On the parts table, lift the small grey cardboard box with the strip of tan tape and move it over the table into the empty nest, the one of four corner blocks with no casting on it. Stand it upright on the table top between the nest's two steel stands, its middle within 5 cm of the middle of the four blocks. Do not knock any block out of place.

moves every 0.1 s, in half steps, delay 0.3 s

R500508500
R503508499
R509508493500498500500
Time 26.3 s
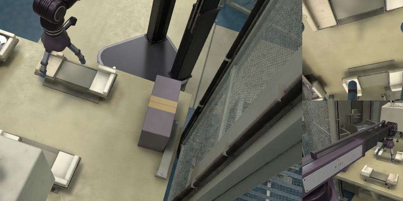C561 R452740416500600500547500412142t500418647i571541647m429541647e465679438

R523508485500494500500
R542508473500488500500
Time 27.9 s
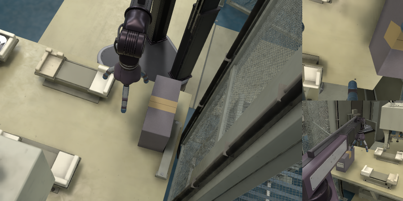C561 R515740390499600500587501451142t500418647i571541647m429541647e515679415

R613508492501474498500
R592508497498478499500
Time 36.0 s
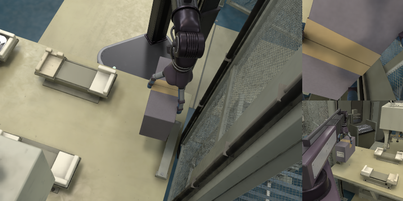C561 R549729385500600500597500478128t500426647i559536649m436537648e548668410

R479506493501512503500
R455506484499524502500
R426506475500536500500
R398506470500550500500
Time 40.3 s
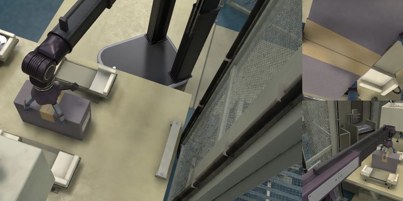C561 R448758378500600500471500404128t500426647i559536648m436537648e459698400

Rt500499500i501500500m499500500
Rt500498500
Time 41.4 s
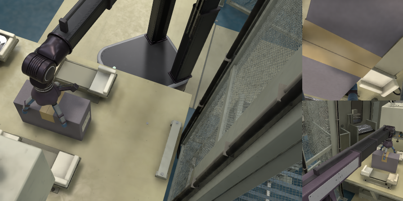C561 R448759378500600501471500404142t500412643i575543644m422545642e459699400

hold
hold
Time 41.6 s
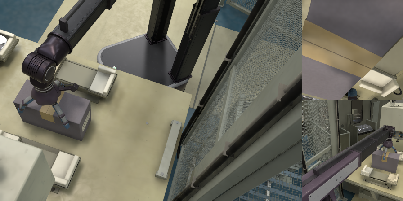C561 R448759378500600500471500404142t500407641i581546640m417548638e459699400

hold
hold
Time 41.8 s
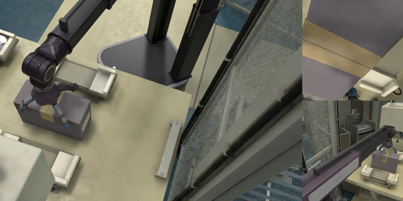C561 R448759378500600500471500404142t500409641i579545641m420546640e459699400

hold
R500506500
R500496500e499488502
R500480500e499472502
R500460500e499456502
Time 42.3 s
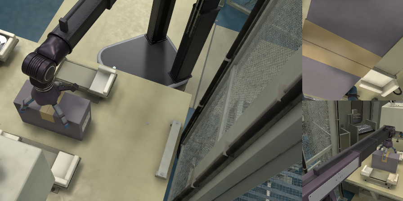C561 R448759378500600500471500404142t500409641i578545641m421545641e459699400

R500444500e499446502
R500436500e499442502
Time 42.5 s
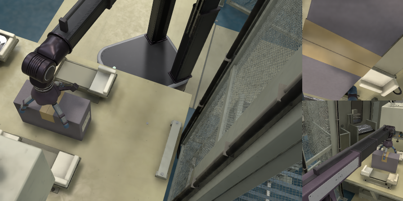C561 R448758378500600500471500404142t500409641i578545641m421545641e459697400

R500436500e499442502
R500436500e499442502
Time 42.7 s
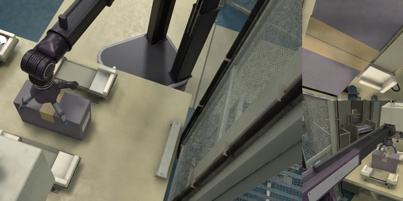C561 R448753378500600500471500404142t500409641i578545641m421545641e459693400

R499438502e499442502
R499444502e499442502
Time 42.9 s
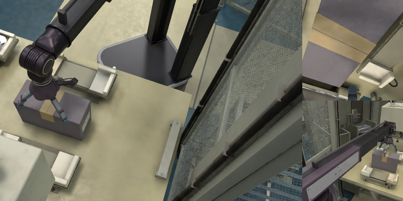C561 R448748378500600500471500404142t500409641i578545641m421545641e459688400

R500460500e499452502
hold
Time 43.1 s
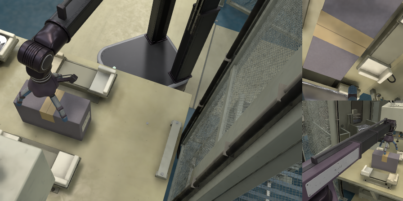C561 R448743378500600500471500404142t500409641i578545641m421545641e459683400

hold
R500508500
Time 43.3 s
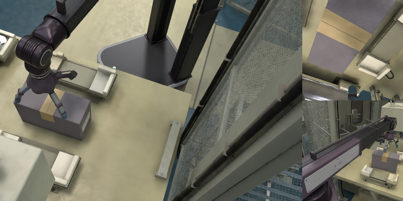C561 R448738378500600500471500404142t500409641i578545641m421545641e459678400

hold
hold
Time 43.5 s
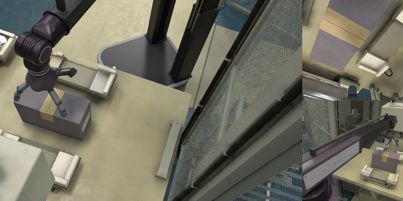C561 R448737378500600500471500404142t500409641i578545641m421545641e459676400

hold
hold
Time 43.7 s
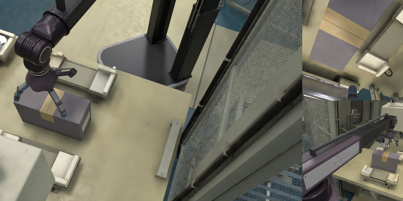C561 R448737378500600500471500404142t500409641i578545641m421545641e459677400

hold
hold
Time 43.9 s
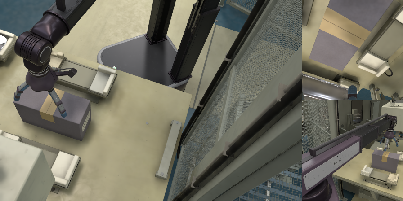C561 R448737378500600500471500404142t500409641i578545641m421545641e459677400

hold
hold
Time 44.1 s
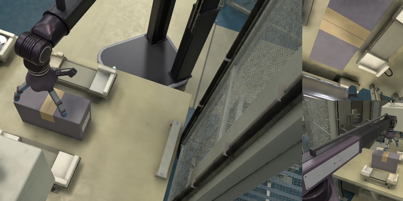C561 R448737378500600500471500404142t500409641i578545641m421545641e459677400

hold
hold
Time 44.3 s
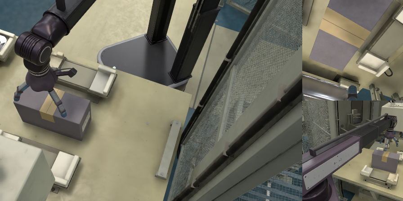C561 R448737378500600500471500404142t500409641i578545641m421545641e459677400

done
